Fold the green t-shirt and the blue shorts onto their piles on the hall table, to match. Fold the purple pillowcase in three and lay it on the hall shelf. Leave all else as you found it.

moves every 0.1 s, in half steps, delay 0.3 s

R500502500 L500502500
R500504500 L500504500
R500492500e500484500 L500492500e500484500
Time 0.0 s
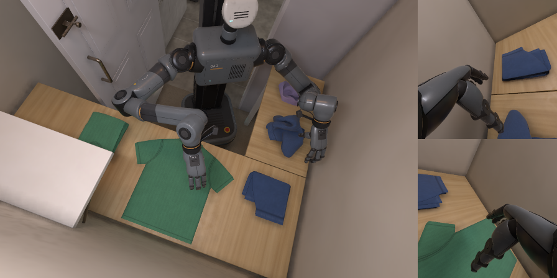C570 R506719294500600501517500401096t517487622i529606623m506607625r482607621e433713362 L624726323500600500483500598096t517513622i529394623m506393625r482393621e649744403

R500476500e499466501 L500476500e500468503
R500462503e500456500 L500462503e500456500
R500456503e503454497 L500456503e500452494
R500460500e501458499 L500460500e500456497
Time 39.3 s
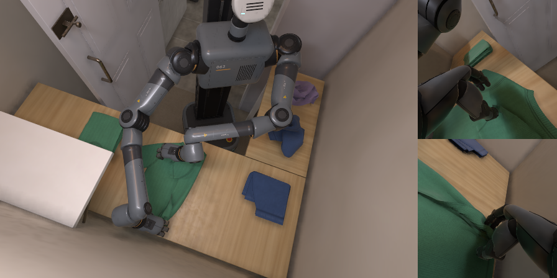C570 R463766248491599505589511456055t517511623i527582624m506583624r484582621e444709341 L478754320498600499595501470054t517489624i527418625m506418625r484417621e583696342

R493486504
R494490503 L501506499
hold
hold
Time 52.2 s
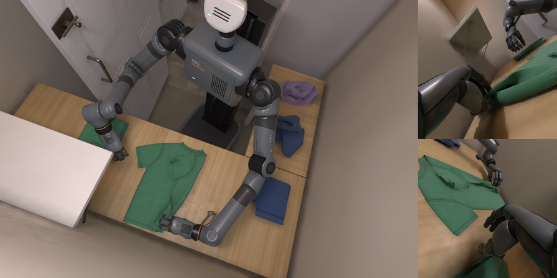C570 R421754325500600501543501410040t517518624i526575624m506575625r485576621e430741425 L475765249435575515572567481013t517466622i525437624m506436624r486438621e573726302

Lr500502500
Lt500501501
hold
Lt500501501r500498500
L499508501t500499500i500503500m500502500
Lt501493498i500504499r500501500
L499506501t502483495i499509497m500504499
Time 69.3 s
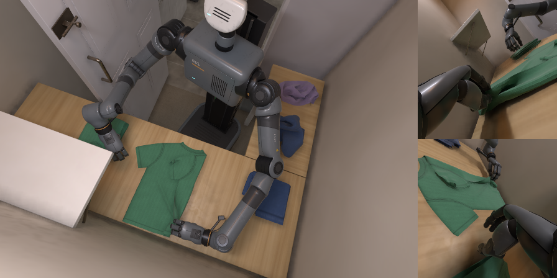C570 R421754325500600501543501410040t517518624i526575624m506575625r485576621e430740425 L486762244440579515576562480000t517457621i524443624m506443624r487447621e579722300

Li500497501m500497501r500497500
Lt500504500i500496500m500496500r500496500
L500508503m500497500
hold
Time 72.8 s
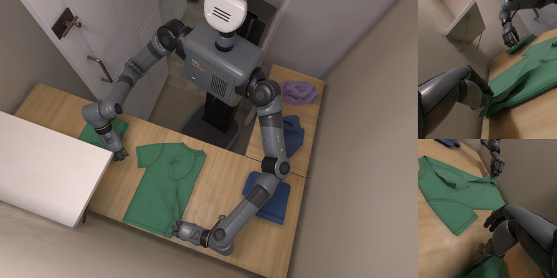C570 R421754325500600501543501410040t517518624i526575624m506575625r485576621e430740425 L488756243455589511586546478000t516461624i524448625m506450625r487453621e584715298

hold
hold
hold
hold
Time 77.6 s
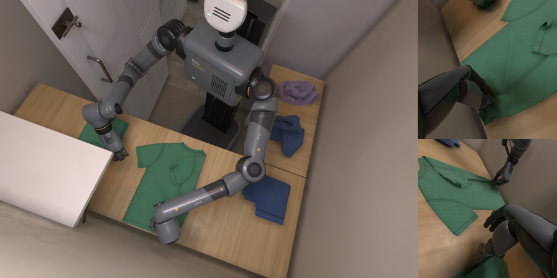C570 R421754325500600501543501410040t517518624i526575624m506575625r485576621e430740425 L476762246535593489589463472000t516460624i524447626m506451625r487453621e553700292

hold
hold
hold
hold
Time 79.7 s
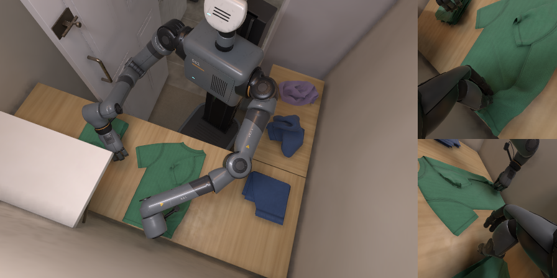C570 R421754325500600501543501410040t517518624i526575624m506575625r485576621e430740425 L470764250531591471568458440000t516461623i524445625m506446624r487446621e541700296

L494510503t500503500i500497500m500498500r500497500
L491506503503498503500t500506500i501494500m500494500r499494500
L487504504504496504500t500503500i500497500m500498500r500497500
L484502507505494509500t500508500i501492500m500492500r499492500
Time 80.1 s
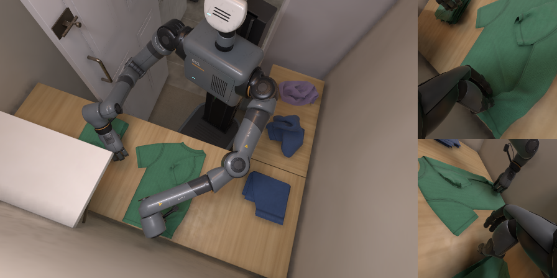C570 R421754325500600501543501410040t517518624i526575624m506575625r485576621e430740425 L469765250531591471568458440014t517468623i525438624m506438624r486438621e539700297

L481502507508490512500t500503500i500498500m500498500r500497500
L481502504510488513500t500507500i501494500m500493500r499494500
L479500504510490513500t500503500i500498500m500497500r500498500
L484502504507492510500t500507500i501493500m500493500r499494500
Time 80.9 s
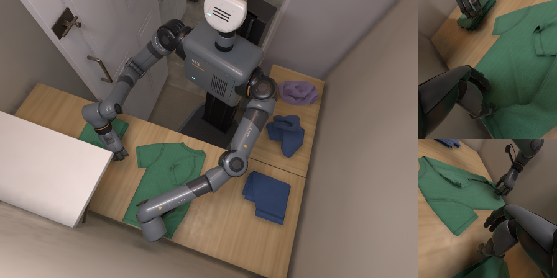C570 R420754325500600501543501410040t517518624i526575624m506575625r485576621e430740425 L461763252522596484579473445036t517479623i526427624m506427625r485427621e538701297

L474498505504486510500e500494497
L469494508507482513500
L467492506508478514500
L467492506507478516500
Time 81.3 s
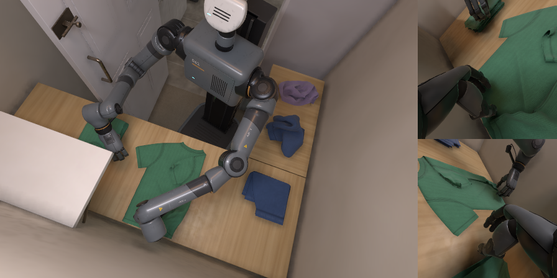C570 R421754325500600501543501410040t517518624i526575624m506575625r485576621e430740425 L458761253518598488584478450040t517482623i526425624m506425625r485425621e538701297

L467492506505480514500
L470492506505480514500
L473494506504482513500
L480498505503488509500
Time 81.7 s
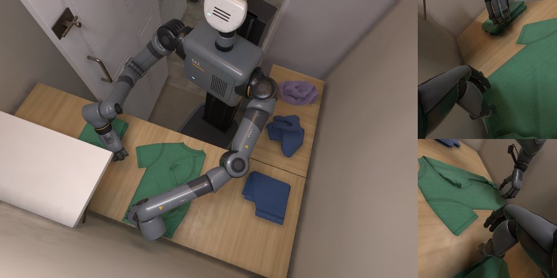C570 R421754325500600501543501410040t517518624i526575624m506575625r485576621e430740425 L450758255509600495592490463040t517481623i526425624m506425625r485425621e539701297

L487502504501492507500
hold
hold
hold
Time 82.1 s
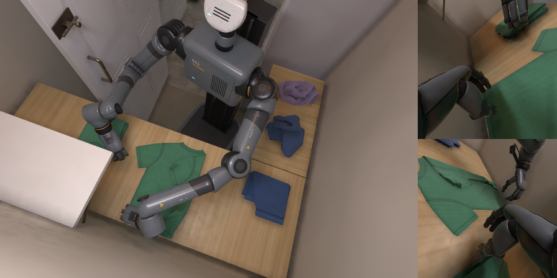C570 R421754325500600501543501410040t517518624i526575624m506575625r485576621e430740425 L445755256501600499596499474040t517481623i526425624m506425625r485425621e540702297

R504510502500496500500r500499500 L497510500
R508512503500490500500t500501500 L494512500
R515516505499484499500i500499500m500499500 L490514501
R521520505499476499500i500501500m500499500r500499500 L489518502
R528522506499470499500t500504500i500498500m500499500 L486520502
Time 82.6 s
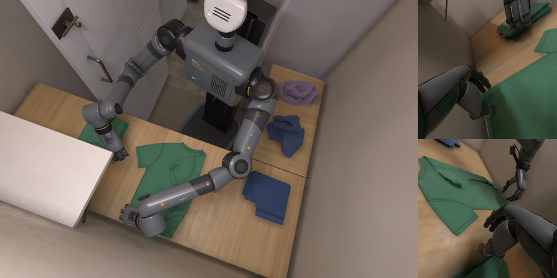C570 R421755325500600501545501411040t517518624i526575624m506575625r485576621e430740425 L444756256500600499597500475040t517481623i526425624m506425625r485425621e540702297

R531524507499466499500t500501500m500499500r500499500 L482524501
R532528508499464499500t500503500m500499500 L480526499
R534528509499464499500t500499500r500499500 L479526498
R534528509499464499500 L477526499
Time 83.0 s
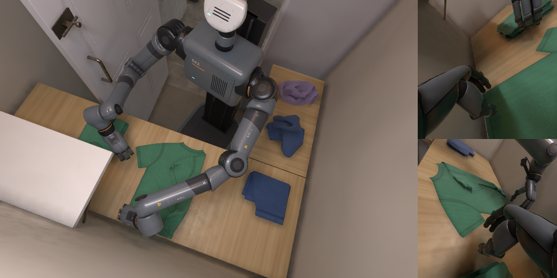C570 R426757326500600499562499421037t517521624i526574624m506574624r485575621e429740424 L441758257500600499597500475040t517481623i526425624m506425625r485425621e535702299

R532528508499466499500t500499500i500501500r500499500 L479528501
R528528506499470499500i500499500m500499500 L486522500
R524526505501474499500 L493516501499500499500e449478537
R514518503501484499500i500499500 L499512501e468486525
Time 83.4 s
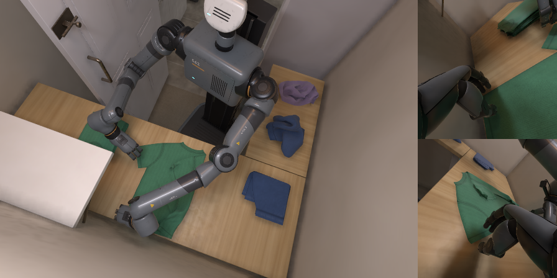C570 R433761328501600499579498439036t517521624i526573624m506573624r485574621e429740424 L437762256500600499597500475040t517481623i526425624m506425625r485425621e527701303

hold
hold
hold
R503508500 L497508497500494500500e532520478
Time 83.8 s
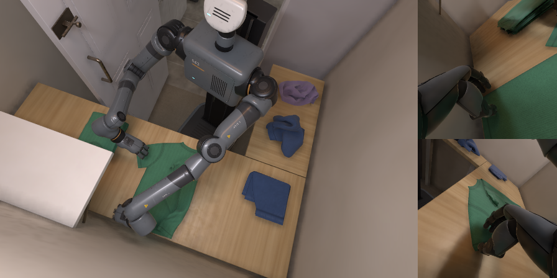C570 R438765329502600499589497455036t517520624i526572624m506573624r485573621e429740422 L435764257500600499597499475040t517481623i526425624m506425625r485425621e517697310

R503510500 L499510501500488500500
R504512499500498500500 L504514504500480500500
R506514497500496500500 L503512503501472501500
R504514499 L498514504501470501500
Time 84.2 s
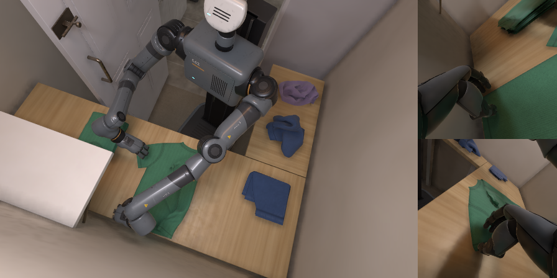C570 R438765329503600499589497455036t517520624i526572624m506572624r485573621e429740422 L435764257501600499597499476040t517481623i526425624m506425625r485425621e520699309

R501516501500498500500 L494516505501472501500
R501516501500498500500 L496516504500478500500
R503516500500498500500 L497514503500484500500
R503516500 L496514501
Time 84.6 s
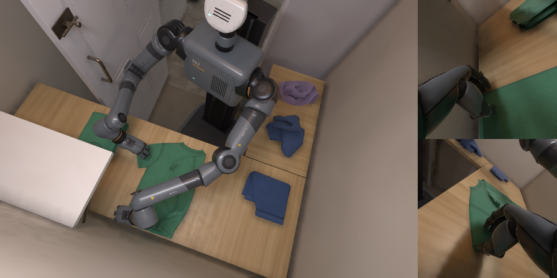C570 R439766329503600499590497457036t517520624i526572624m506572624r485573621e430740421 L435765257501600499600499495040t517481623i526425624m506425625r485425621e533706302

R503516500 L494518500500498500500
R500516500 L493518498
R500516500 L494518500
R500514500 L496516498
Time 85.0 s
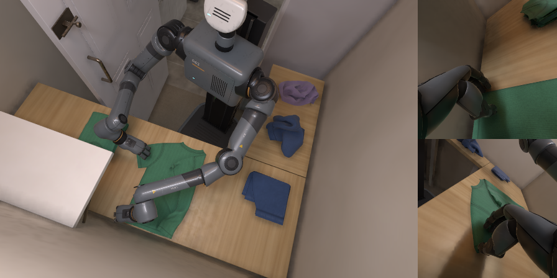C570 R440768329503600499591497458036t517520624i526572624m506572624r485573621e430741421 L434767258501600500600499508040t517481623i526425624m506425625r485425621e535708301

R499514499 L497516497
hold
hold
hold
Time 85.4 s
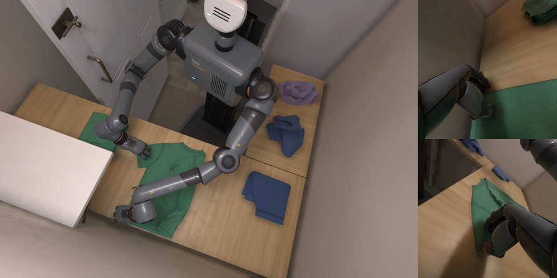C570 R440769329502600499591497458035t517521623i526572624m506572624r485573621e430741421 L433769258501600500600499508040t517481623i526425624m506425625r485425621e532709303

R500514500t500502500i500499500r500495500 L501512499i500499500r500503500
R501514499t500509498i500495499m500497499r501494500 L504512499t501492499i500503500m500502499r500505500
R504514499500500497500t501516497i499492499m500495499 L504512499t501485498i499507499m500504499
R506512497t501518496i499491498m500495499 L504512499t501482497i499510499m500505499
Rt501513497i499493498m500495499r500498500 L506512500t501485497i499508499m500505500r500503500
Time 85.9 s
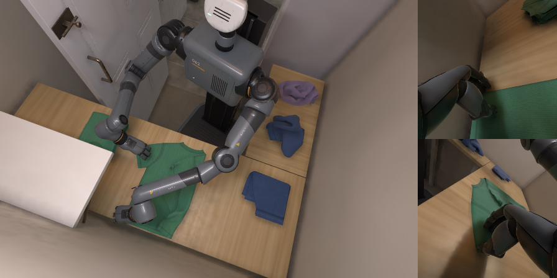C570 R440769329502600499591498458035t517521623i526572624m506572624r485572621e430741421 L433769258501600499600499508041t517482623i526424624m506425625r485426621e531708303

R501510499t501508498i500494499m500496499r500496500 L506510500t501489497i499507499m500506499r500504500
R503510497i500496500m500496500r500496500 L506510500t501493498i500505499m500506499r500505500
R504508499t500503500i500496500m500497500r500496500 Lt500495499i500505499m500505499r500505500
R504508499t500504499i500496499m500497500r500497500 L504508502t500496500i500504500m500504500r500504500
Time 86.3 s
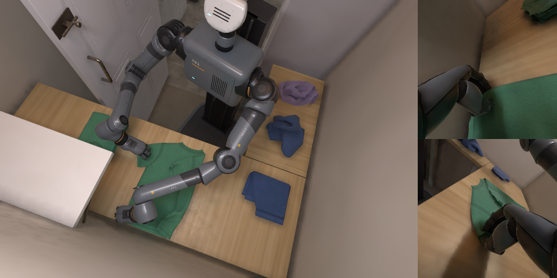C570 R440770328503600499591497458010t518539620i525563622m506567623r486567621e430741421 L434769257501600499600499508016t518465621i525434623m506430624r485430621e533709302

Rt500504499i500496499m500497500r500497500 L504508502i500504499m500503500r500503500
R504508499t500505499i500496499m500497500r500497500 L504508502t500496499i500504499m500503500r500503500
R504508499i500495499m500497500r500497500 L504508502t501495499i500505499m500504500r500504500
Rt501505499m500497500 L504508499
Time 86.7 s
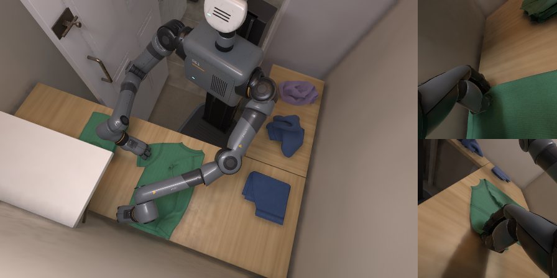C570 R441770328503600499591497458002t518542619i525559623m506562623r486562621e431741421 L435770258501600499600499508004t518458619i525439623m506437623r486436621e535710302

R503510497t501506498i500494499m500497500r500498500 L504508499t501495498m500503499r500503500
R504510499r500498500 L506510500t501493498i500506499m500504499r500503500
R504510499t501507497i499493498m500498499r500498500 L506510500
R503510497m500498500r500498500 L506510500
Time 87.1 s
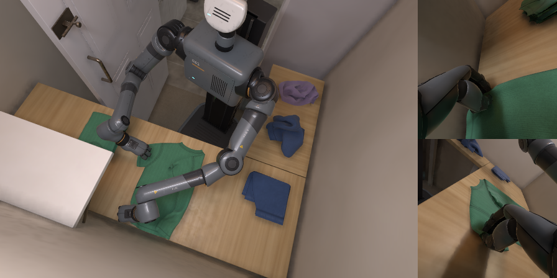C570 R442770328503600499591497458000t518543620i525559623m506559623r486559621e431741421 L436770258501600499600499508001t518457620i525441623m506440623r486440621e536710301

R503510497 L504510502t501492497i499507498m500504499r500502500
Rt501508498 Li499508498
Ri499493498m500498499r500499500 Lt501491497m500504499
Rt501509497 Lm500504499
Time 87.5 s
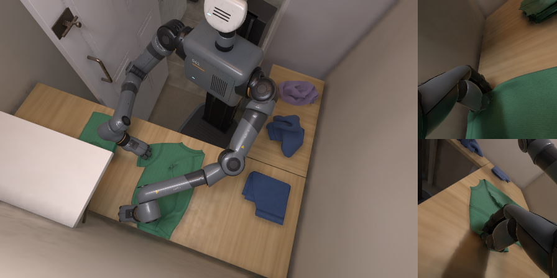C570 R443770327503600499591497458000t518542620i525558623m506558623r487556621e431742420 L437769258501600499600499508000t518457621i525441624m506441623r487443621e538710301

Rt501509497i499492498m500497499r500499500 Li499508497m500505498r500501500
Rr500499500 Lt501490496m500505498
Ri499492497r500499500 Lr500501500
Rt502510496i499491497m500497499r500499500
Rr500499500
R501510499
R504504499t501511496m500497499 L501508499
R507496499501500501500r500499500 L504504499501502501500
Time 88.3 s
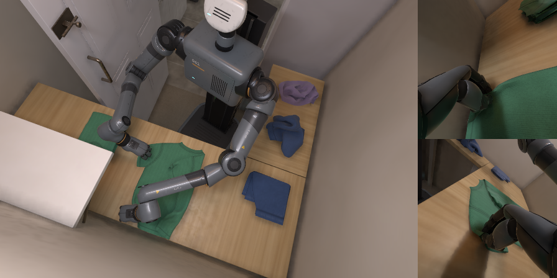C570 R443770327503600499591496458000t517542621i524557624m506556623r487554621e431742420 L437769258501600499600499508000t518458621i525442624m506442624r487446621e538710301

R513482496m500496499 L507496499501504504500
R519472493500498503500t502511496 L509488497500506506500
R524462494 L510484496498508507500e519490488
R527458494501498501500 L510484496498510507500
R527464491503498503500i499490496m500496498r500499500e501496475 L511486498500510506500
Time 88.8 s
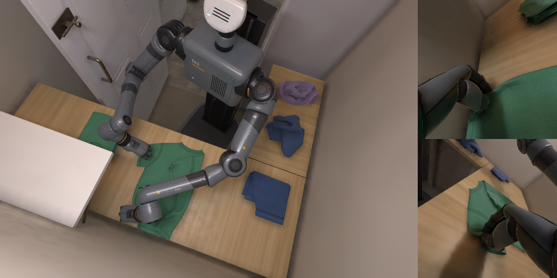C570 R445766326503600500591498458000t517542621i524557624m506556624r487553621e430741418 L438768258499600500600501506000t518458621i525442624m506442624r487446621e541710299

R527470488t502512495 L513490496501508507500
R532476487501498501500 L513492496501508507500
R534480487501498504500 L516496493501506507500
R537482487501498504500 L516498496501506507500
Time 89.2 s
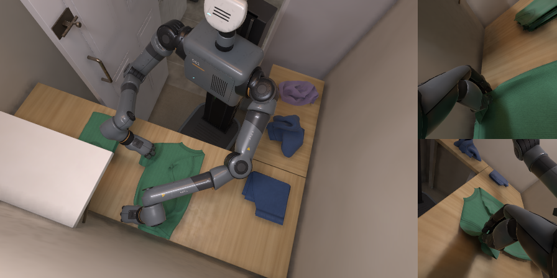C570 R451756325500600500591500459000t517542621i524557624m506556624r487552621e430739413 L440763257494600499600506499000t518458621i525442624m506442624r487446621e545709297

R540482487501496504500 L519498493500506508500
R544484486503496506500 L519500493501508510500
R547488486503498506500 L520502492501506510500
R547494483503498506500 L519504493501506510500
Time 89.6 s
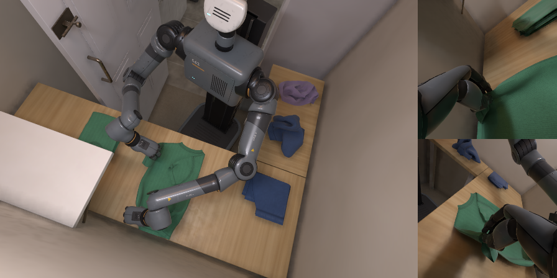C570 R457750322498600501592502461000t517542621i524557624m506556624r487552621e430738409 L443760256489599500599511494000t518458621i525442624m506442624r487446621e549710296

R547500483503498506500 L520506495503508509500
R549508482503500509500 L521510494504508510500
R551514482502500511500 L521512494501508513500
R554520482502500511500 L524514494502508514500
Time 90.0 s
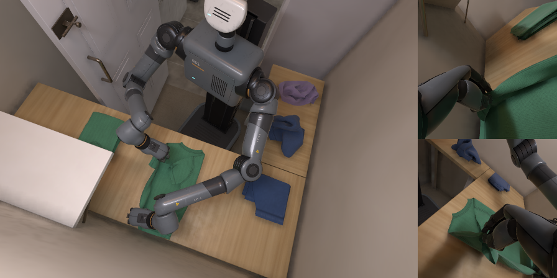C570 R467746319493600503593507463000t517542621i524557624m506556624r487552621e431736401 L447759255481598501598519489000t518458621i525442624m506442624r487446621e554711296

R557526482504500513500 L521514494502508514500
R550530483505500514500 L520516492504508513500
R541532486505500511500 L519518493504506513500
R536534488504500510500 L516518496502506511500
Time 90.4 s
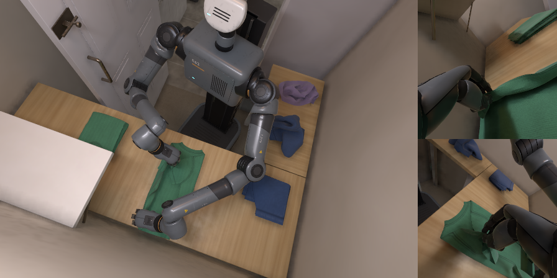C570 R478747315486599506592516463000t517542621i524557624m506556624r487552621e435735393 L451759253473596504595528484000t518457621i525442624m506442624r487446621e558714296

R530536491502500511500 L513518496502506511500
R529538492502500511500i499490497 L511518495502506511500
R529540492504500510500 L511522495503506509500
R526540492503500509500 L510522496503506506500
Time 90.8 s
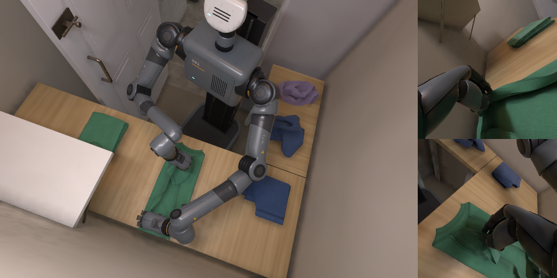C570 R488752311476597510590526464000t517542621i524557624m506556624r487552621e439733386 L455762252464593508591537479000t518457621i525442624m506442624r487446621e560717298

R521538494501500507500 L509520497501504507500
R513530496501500507500i499490496m500496498e499488487 L507516499501502507500
R509520497e492484488 L506512500503502503500
R503514500e495490494
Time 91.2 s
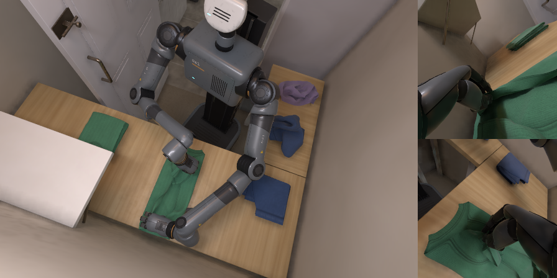C570 R494759310468594513587534465000t517542622i524557625m506556624r487552621e443732382 L458764251458590511587544476000t518457621i525442624m506442624r487446621e559719299

R500510500500500500500
L500508500
hold
hold
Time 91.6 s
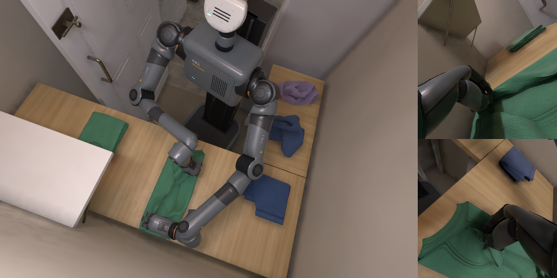C570 R496763309465593514586538465000t517542622i524557625m506556624r487552621e443730380 L459765251455588513585547475000t518457621i525442624m506442624r487446621e558720299

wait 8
L500508500499500501500
hold
hold
hold
